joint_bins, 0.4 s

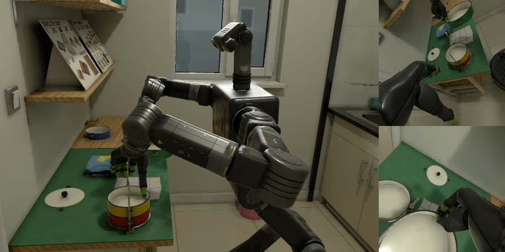R joints 94 38 -80 126 70 -99 98, 392 -96 237, -17 9 -98, 96 -19 -19, 0, tips 16 41 124, 22 52 126, 5 52 125, -12 46 122, -28 49 109. L joints 99 82 -79 107 121 -79 -43, 383 335 295, 0 0 -100, -35 94 0, 96, tips 15 12 123, 21 -106 124, 4 -106 125, -13 -107 122, -28 -104 102. Torso joints 275. Base. Camera 364 1104 700, -14 -94 -31, -99 14 3

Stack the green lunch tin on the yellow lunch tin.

135 98 124 120 132 122 150 0 128 128 128 128 128 128 128 128 128 128 128 128 128 128 128 128 128 128 128 128 128 129 255 128 128 128 128 128 128 128 128 128 128 128 128 128 128 128 128 128 128 128
